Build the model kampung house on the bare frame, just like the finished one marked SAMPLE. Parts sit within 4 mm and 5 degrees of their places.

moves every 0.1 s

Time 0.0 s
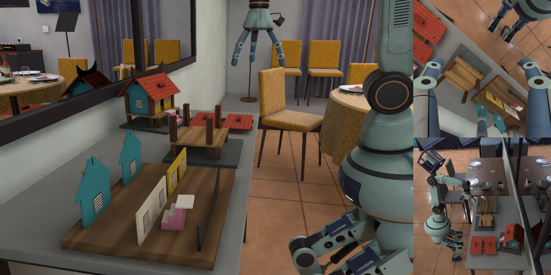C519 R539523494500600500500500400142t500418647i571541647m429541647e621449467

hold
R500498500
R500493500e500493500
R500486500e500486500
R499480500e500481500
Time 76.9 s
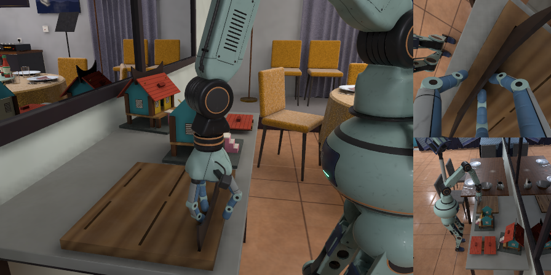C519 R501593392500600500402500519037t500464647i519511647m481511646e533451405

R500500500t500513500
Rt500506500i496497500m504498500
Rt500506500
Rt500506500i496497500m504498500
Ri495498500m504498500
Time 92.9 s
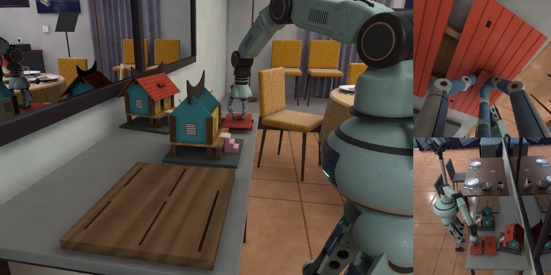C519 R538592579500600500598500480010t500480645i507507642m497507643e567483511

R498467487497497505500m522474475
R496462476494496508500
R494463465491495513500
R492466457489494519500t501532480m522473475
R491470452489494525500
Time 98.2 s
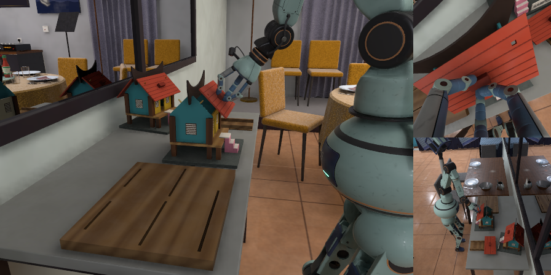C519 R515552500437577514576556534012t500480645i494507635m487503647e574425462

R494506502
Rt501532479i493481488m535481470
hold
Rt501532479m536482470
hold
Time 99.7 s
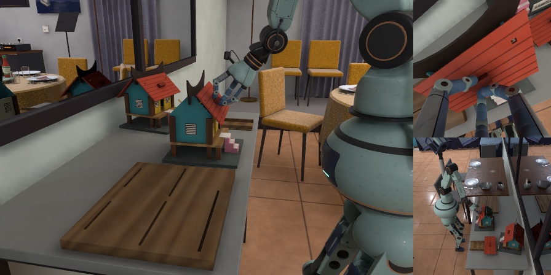C519 R511555501438576516576555533012t500482644i495509636m488506647e570427464

R500501500
hold
Rm538481466
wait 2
R505495499t500529482m539482466
R509491498
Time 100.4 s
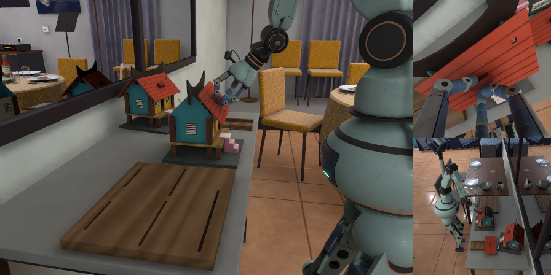C519 R513554500438576516576555533012t500483644i495509636m488506647e570427464

R507492499
hold
hold
Rt500528482m539482465
hold
hold
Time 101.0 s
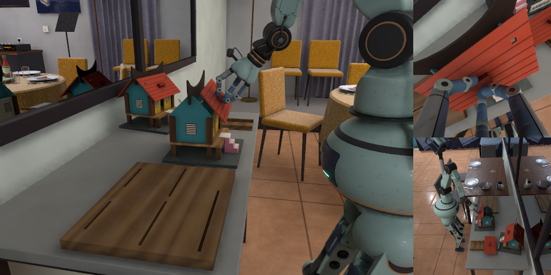C519 R514553500438576516576555533012t500483644i495509636m488507647e572425462

hold
R497501499496502495500m540482464
R495502498494503491500
R496501500497503493500
hold
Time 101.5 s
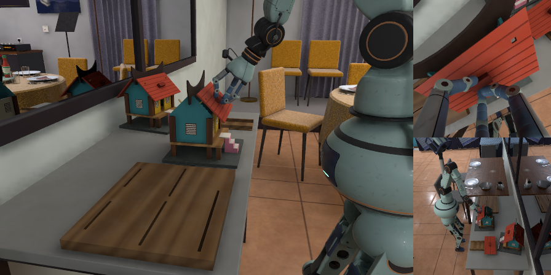C519 R512554500445582514582550528012t500483644i495510636m488507647e571425461

R500500500
Rt500527483m540483463
hold
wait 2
R498500500
R496501500
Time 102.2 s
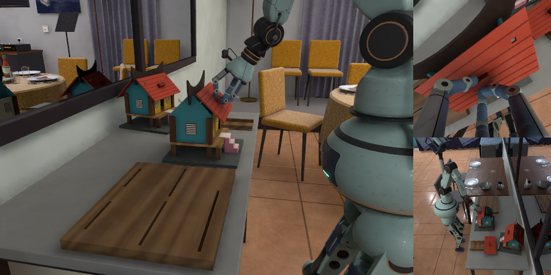C519 R512554500445582514582550528012t500483644i496510636m488507647e571425460

R496502501
R497502501m541484462
R498501501
R498501500
hold
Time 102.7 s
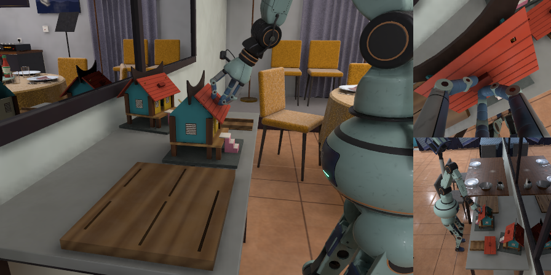C519 R511555500445582514582550528011t500483644i496510636m488507647e570426461

Rt499526484
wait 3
R499501501
R497502501
R496503501t499525485m542484461
R497503501
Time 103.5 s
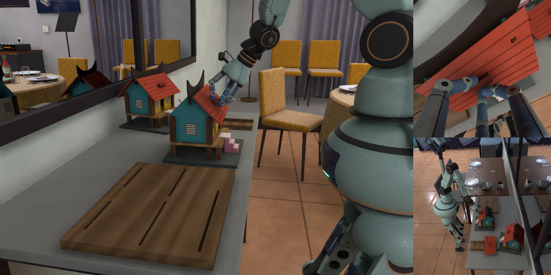C519 R509556501445583514582550528011t500483644i496510636m489507647e569426462

R498503501
R498502500
R499501500
hold
hold
Rt499525486m542484460
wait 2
Rt500513494i493492494m524489484
Rt500500499i499500500m500499500
Rt500498500i502501500m498501500
Rt500496500i504502501m497502500
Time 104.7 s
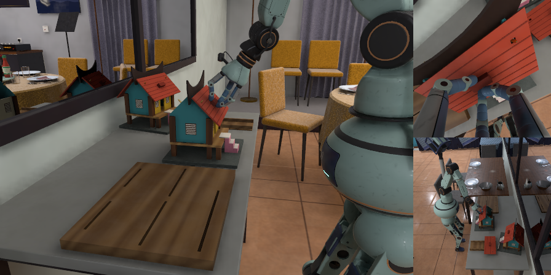C519 R509557501445582514582550528015t500481644i496511636m486508648e568427462

R499501500t500490501i512504504m489507499
Rt500487502i518503508m487507499
Rt500485503i521503509m491504499
Rt500487503i523503509m497501500
Rt500489502i523503507
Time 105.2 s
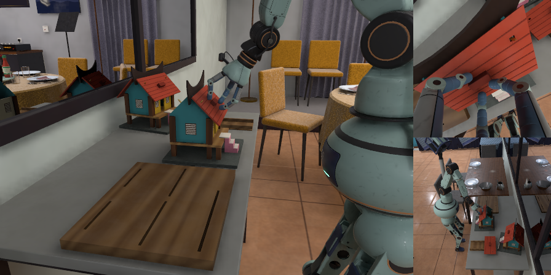C519 R510557501445582515582550528038t500471645i514517644m475514647e568427462

Rt500496501i511496502m502499499
Rt500504500i493491497m509495497
R498501500t500512497i479487491m518490492
Rt500519493i470483484m525486486
Rt500513495i477487487m516491490
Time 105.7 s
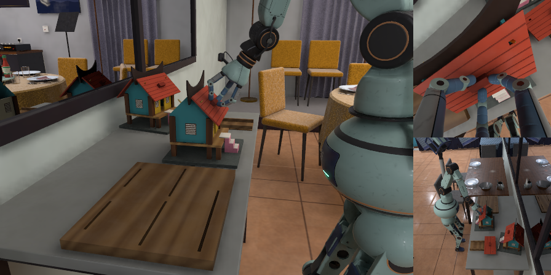C519 R509557501445582515582550528020t500480642i518510644m489508641e568427463

Rt500491505i507505503m485507506
Rt500489505i509506503m479509508
Rt500488505i510507503m477509508
R499500501i505503501m492503502
R499501502t500490503i500500499m502499499
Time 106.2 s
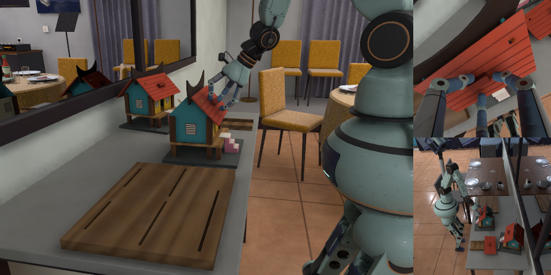C519 R509556501445582515582550528043t500475646i526515647m471516648e568427462

hold
Rt500491502
Rt500488502i501501500m500501500
Rt500477501i510505500m491505500
R497501500t500476501m491505500
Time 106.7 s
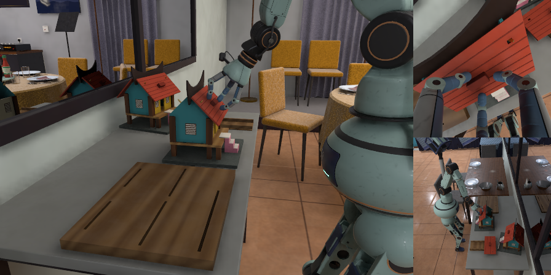C519 R510556501445582514582550528047t500469646i528516646m472516647e568427463

Rt500477501i507504500
R496502500t500482501
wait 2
Rt500489501
R496502501t500490501
R497502501t500492502
R498501501t500493502
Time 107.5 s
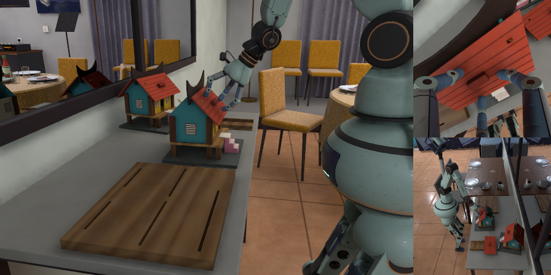C519 R510556501444582514582551528067t500454646i534520646m466520647e569427463

R499500501t500495502
R500499500t500496501
R500499500500500499500t500498501
R499500500t500501500
Rt500503500
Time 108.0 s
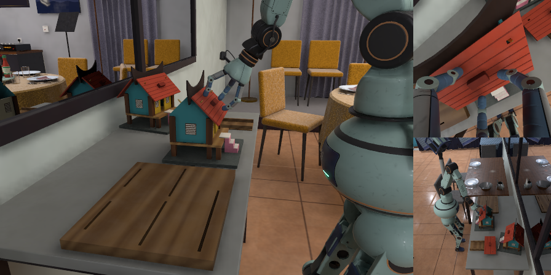C519 R510555501445582514582550528068t500453648i534520646m466520647e569426462

Rt500504500
Rt500504500
Rt500505500
R502498500t500504499
R509490498t500504499
R516479496499500501500t500502499
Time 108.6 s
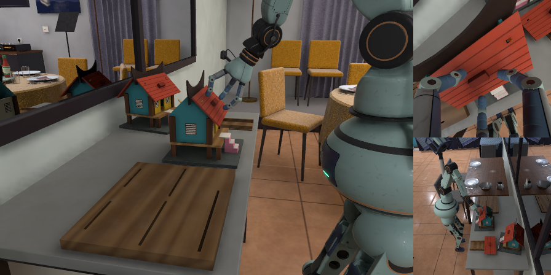C519 R511555501445582514582550528064t500459647i534520646m466520647e571425461

R519465495499499502500
R519457496
R514457497500500499500
R509464497
R505475499500501498500
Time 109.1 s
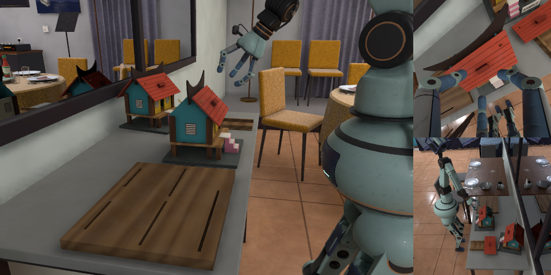C519 R520533498444582514581551528063t500461646i534520646m466520647e588415445

R503486500
R501494501
hold
hold
hold
B501498500
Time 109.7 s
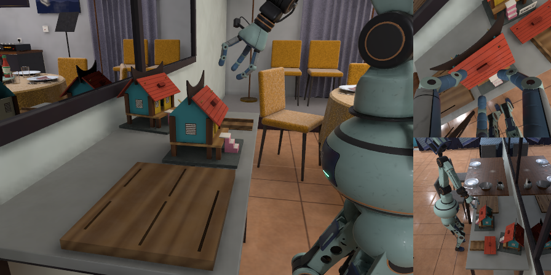C519 R521530499445583514582550528063t500461646i534520646m466520647e590414442

B503494500
B506488500
B509482500
B511478500
B513474500
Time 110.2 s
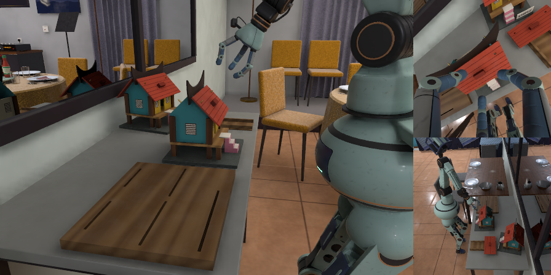C519 R519530505445583514582550528063t500461646i534520646m466520647e588414450

B515470500
B517467500
B518464501
B519463501
B518464500
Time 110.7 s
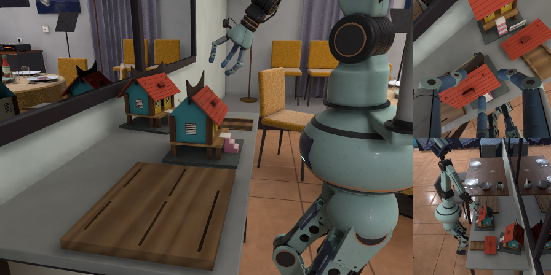C519 R514530524445583514582550528063t500461646i534520646m466520647e582414469

B518465500
B517467500
B515470500
B514472500
B512476500
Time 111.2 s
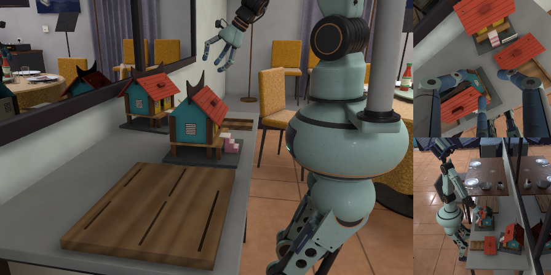C519 R507530545445583514582550528063t500461646i534520646m466520647e576414488

B510481500
B507486500
B504491500
hold
hold
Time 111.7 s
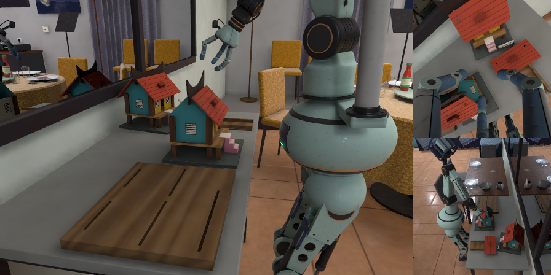C519 R505530552445583514582550528063t500461646i534520646m466520647e574414495

hold
hold
hold
hold
hold
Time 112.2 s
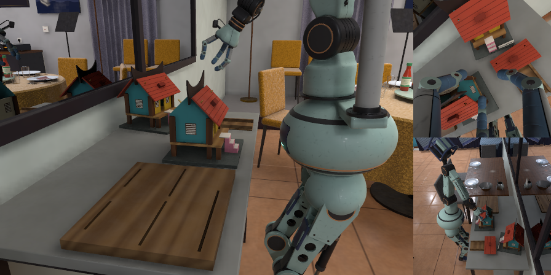C519 R505530552445583514582550528063t500461646i534520646m466520647e574414495

R500501501t500501500i499499500m501499500
R499506506499500500500t500511500i490494500m510494500
R499513513498501499500t500508498i490494498m511494497
R498525521496502497500t500503500i497499500m503498500
R497536527492503495500t500504501i497498501m503499501
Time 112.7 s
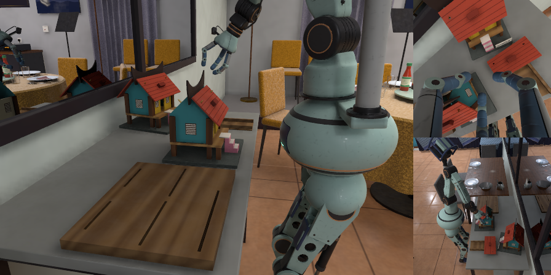C519 R505538558448585511584548524046t500468646i527516646m473515646e569417503

R495543531488505490500t500512497i486492495m514492495
R494545532485509485500t500503500i497498500m503499500
R494543531486513480500t500509497i490494496m511494496
R494541530489515477500t500496502i505503503m494503503
R495541531495515477500i505503502
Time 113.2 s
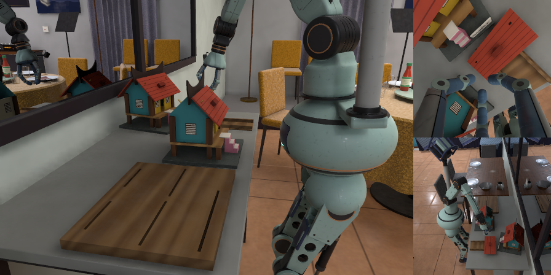C519 R503559573475597496597525499026t500477645i518510644m483510644e551434527

R497543532500515479500
R497541528502512485500
R498536523502508490500m499501500
R498527514502504495500
R498520506
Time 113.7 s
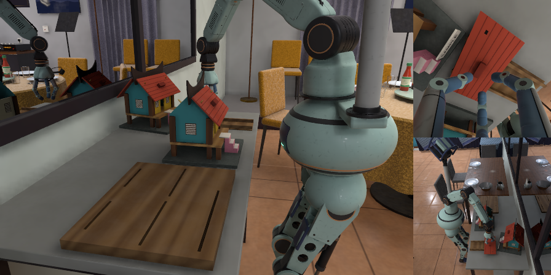C519 R502580587500600499598500481040t500472647i524514646m476514647e539454540

R499511502
R500504500501500500500
hold
hold
hold
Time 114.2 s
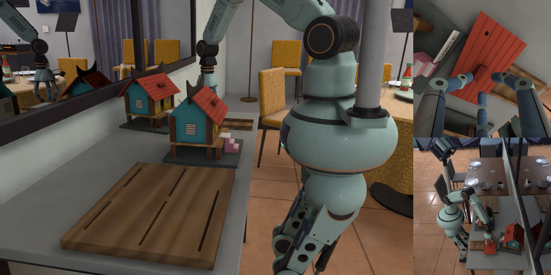C519 R501582587500600500598500481040t500472647i524514646m476514647e537456541

R500512497
R499524495
R499527496
R499521499
R500513500
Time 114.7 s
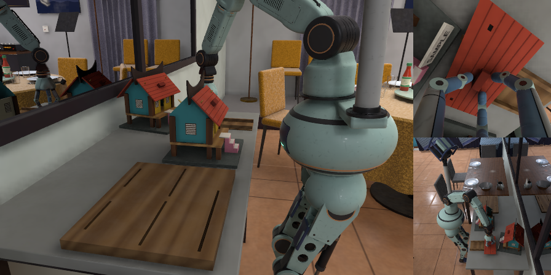C519 R501592586500600500598500481040t500472647i524514646m476514647e535462543

hold
hold
Rt500505500i496498500m504498500
hold
Rt500505500i496498500m504497500
Rt500505500i496498500m504497500
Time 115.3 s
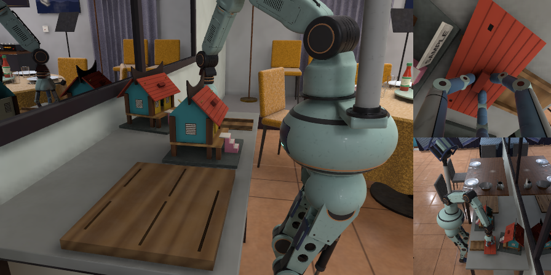C519 R501593586500600500598500481031t500477647i521512646m479512647e534462543

Rt500505500i496498500m504497500
Rt500501500i496498500m504498500
Ri496497500m501500500
Ri496497500
Ri496497500m499500500
Ri495496500
